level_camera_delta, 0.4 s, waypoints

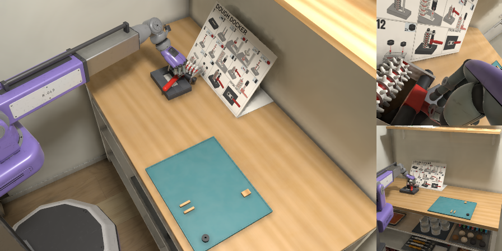R -40 1103 1183, 0 100 -2, 85 -1 -52, 3, tips 17 39 122, 24 57 122, 6 57 123, -8 32 78, -18 32 71. Base. Camera 1172, 0 78 63, 100 0 0

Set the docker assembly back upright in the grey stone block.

R498500502500500500521t498487500i500510501m500511500r500500500l500500500 B500500500
